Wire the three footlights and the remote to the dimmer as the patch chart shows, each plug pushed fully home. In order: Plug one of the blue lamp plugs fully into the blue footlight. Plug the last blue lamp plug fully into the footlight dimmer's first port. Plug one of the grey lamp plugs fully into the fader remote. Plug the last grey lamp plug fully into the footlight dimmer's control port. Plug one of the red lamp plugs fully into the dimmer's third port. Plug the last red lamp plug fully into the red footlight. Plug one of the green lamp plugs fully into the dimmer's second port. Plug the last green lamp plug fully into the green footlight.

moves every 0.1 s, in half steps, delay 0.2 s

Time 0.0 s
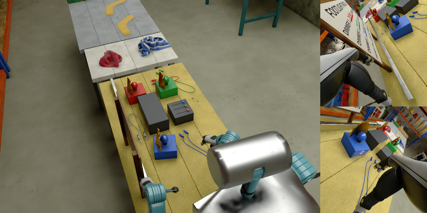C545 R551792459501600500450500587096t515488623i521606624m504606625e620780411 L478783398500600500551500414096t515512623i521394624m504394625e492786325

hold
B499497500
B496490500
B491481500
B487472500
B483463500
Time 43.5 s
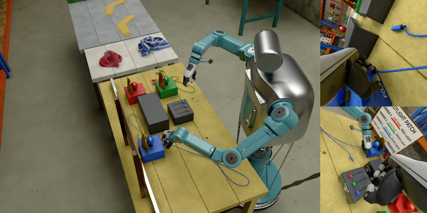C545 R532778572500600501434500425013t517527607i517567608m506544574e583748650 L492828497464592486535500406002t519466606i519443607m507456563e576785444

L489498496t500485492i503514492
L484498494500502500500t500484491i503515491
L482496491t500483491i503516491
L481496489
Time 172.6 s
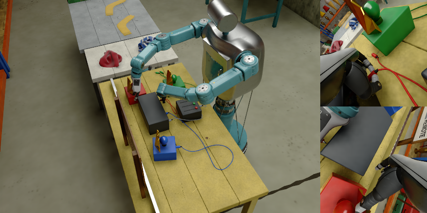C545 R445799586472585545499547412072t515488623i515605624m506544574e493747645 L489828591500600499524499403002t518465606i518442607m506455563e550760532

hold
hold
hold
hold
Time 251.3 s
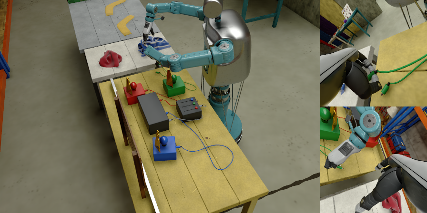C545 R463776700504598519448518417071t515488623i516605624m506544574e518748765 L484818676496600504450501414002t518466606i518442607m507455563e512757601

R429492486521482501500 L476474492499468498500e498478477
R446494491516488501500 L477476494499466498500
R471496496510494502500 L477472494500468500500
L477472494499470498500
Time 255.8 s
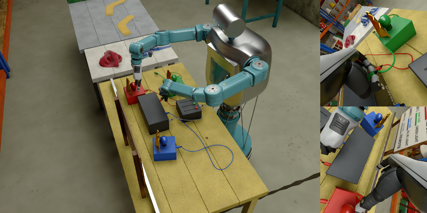C545 R453778582486593534500535406071t515488623i516605624m506544574e491741647 L493810575496600498539500408002t518466606i518442608m507455563e559747514

R494576470 L503560501
R496564473 L501554502e499528512
R495550480 L498546501e499520512
R497528490 L498526501
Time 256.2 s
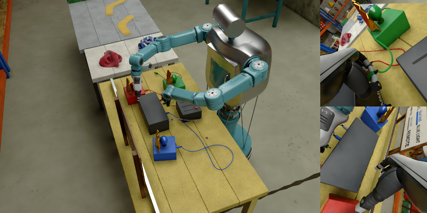C545 R451794575486593535500535406071t515488623i516605624m506544574e493749640 L495822575496600498539500408002t518466606i518442608m507455563e559755514

hold
hold
hold
L500500500
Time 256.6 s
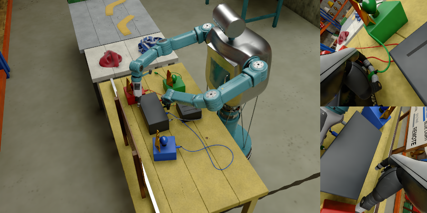C545 R451801573485593534499535406071t515488623i516605624m506544574e495751637 L495829576496600498539500408002t518466606i518442608m507455563e559758516

hold
hold
R498500501 L498500501
hold
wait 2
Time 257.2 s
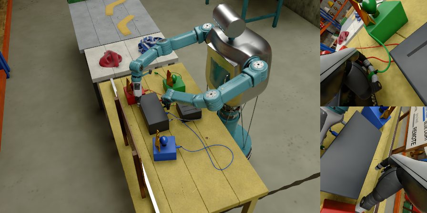C545 R450801573485593534499535406071t515488623i516605624m506544574e495751637 L495828576496600498539500408002t518466606i518442608m507455563e559758516

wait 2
R503516501500502500500 L500500500498500505500
R504530500 L502498499497500508500
R504536503 L496498497
R504530503 L487500495
R503520501 L484500494
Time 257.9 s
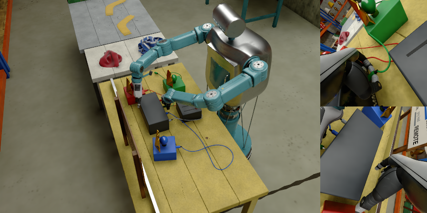C545 R451803573486593534499535406071t515488623i516605624m506544574e495753637 L495828576494600497539500408002t518466606i518442608m507455563e559757515

L487500495
R500500500 L488500495
L488500495
hold
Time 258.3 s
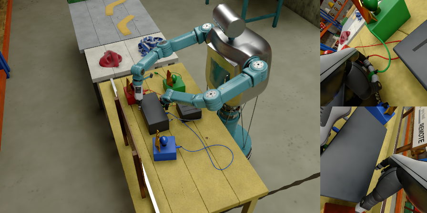C545 R451809573486593534499535406071t515488623i516605624m506544574e495755638 L492828575493600497539500408002t518466606i518442607m507455563e559758517

hold
hold
hold
hold
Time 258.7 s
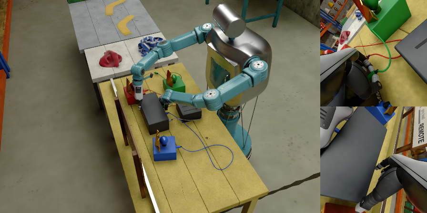C545 R452809573486593534499535406071t515488623i516605624m506544574e495755638 L491828575493600497539500408002t518466606i518442607m507455563e558759518

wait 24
R497502499 L496500497497500508500t500493497
R497504499 L499500498495502513500t500497499i501504499
R499506498 L502500499494502516500t500501500i500499500
R500508500 L504500500493502517500
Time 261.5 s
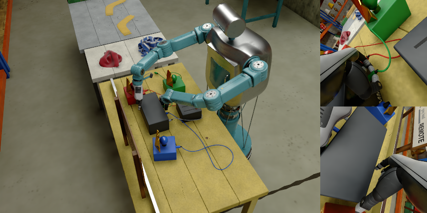C545 R451809573486593534499535406071t515488623i516605624m506544574e495755638 L491829575489599496538500408002t518466606i518442607m507455563e559758517

L507500501493502517500t500502500i500498499
L508498503493502517500t500502500i500498500e501474488
L508498503493504517500t500504501i499497500e498472492
L508498503494504516500t500502500
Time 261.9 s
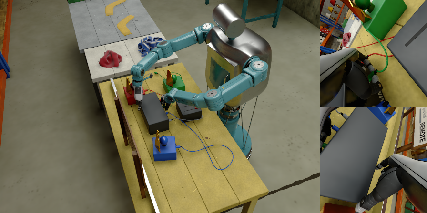C545 R451810573486593534499535406071t515488623i516605624m506544574e495756638 L491829574477597491537500407005t518468606i518440608m507455563e560755514

L508500503496502515500i500498500m500501505
L506500504495502513500m500502507
L504500503497502508500i500499500m500502507
Lt499500500m499500506
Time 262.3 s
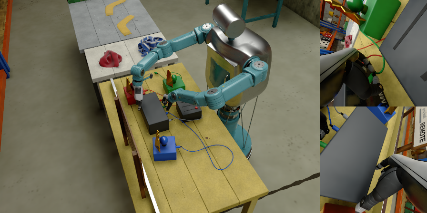C545 R451810573486593534499535406071t515488623i516605624m506544574e495756638 L492828575465593488535501406008t518470606i518437608m507456565e560751512

Lm499499505
hold
hold
hold
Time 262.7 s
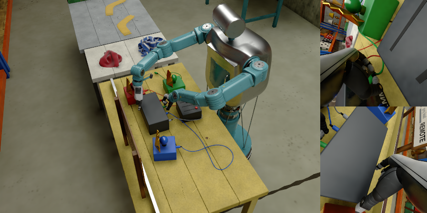C545 R451810573486593534499535406071t515488623i516605624m506544574e495756638 L493828575463592487534501406008t518470606i518436608m506457573e560751511

hold
Lt500499500i500501500
L502500499t500495500i500505500
L504502500
L504502498498500501500i500505500
R502500499 Lt500498500i501506500
R507500501 L496500497
